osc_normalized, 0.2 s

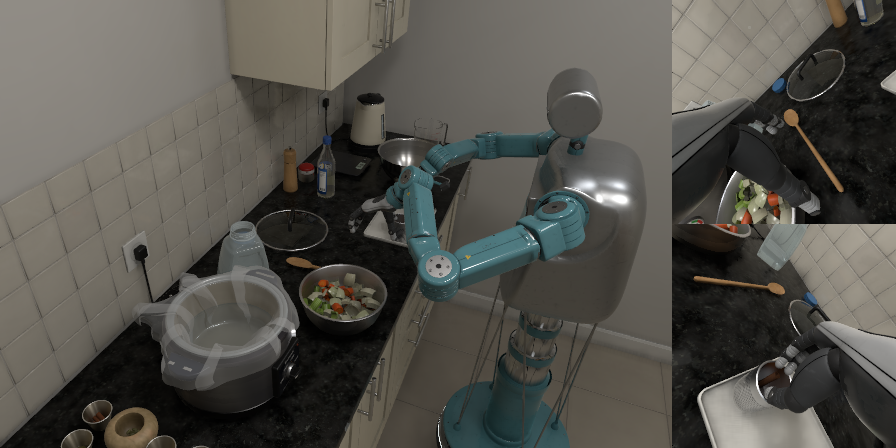R 491 -70 1007, 0 0 -100, 87 50 0, 30, tips 15 25 124, 21 69 125, 4 70 125. L 505 180 1091, 0 0 -100, -100 0 0, 96, tips 15 12 123, 21 -106 124, 4 -106 125. Base. Camera 137 1398 1947, 31 -78 -55, -92 -39 3

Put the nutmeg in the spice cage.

[0.000, 0.000, 0.000, 0.000, 0.000, 0.000, 0.21, 0.000, -0.012, 0.004, -0.004, 0.016, 0.003, 0.000, 0.004, 0.006, 0.000, 0.000, 0.000, 0.000, 0.000, 0.000, -1.00, 0.000, 0.000, 0.000, 0.000, 0.000, 0.000, 0.000, 0.000, 0.000, 0.000, 0.000, 0.000]
